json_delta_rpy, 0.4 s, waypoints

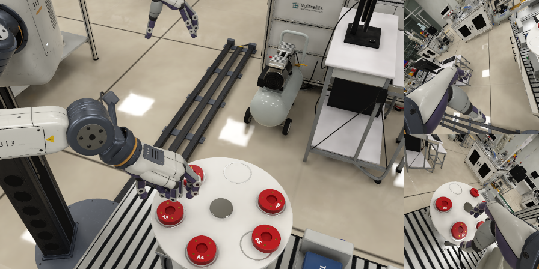R 419 -476 1178, 0 0 -100, 100 0 0, 74, tips 15 2 124, 24 92 125, 6 92 125, -10 41 66, -21 39 60. L 449 -52 1289, 0 0 -100, -100 0 0, 96, tips 15 12 123, 21 -106 124, 4 -106 125, -13 -107 122, -28 -104 102. Base. Camera 451 -916 1746, 6 72 -69, 100 -9 0

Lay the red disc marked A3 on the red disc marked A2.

{"right": {"position": {"x": 2.0, "y": -0.6, "z": -60.5}, "rotation": {"roll": -0.1, "pitch": -0.1, "yaw": 0.0}, "thumb": {"thumb_x": 0.1, "thumb_y": -0.4, "thumb_z": 0.0}, "index": {"index_x": 0.0, "index_y": 0.2, "index_z": 0.0}, "middle": {"middle_x": -0.1, "middle_y": 0.2, "middle_z": 0.0}, "ring": {"ring_x": 0.0, "ring_y": 0.0, "ring_z": 0.1}, "little": {"little_x": 0.6, "little_y": -0.1, "little_z": -0.7}}, "left": {"position": {"x": -0.1, "y": 0.0, "z": 0.0}}, "base": {"forward": 0.1, "left": 0.1, "turn_left": 0.0}}
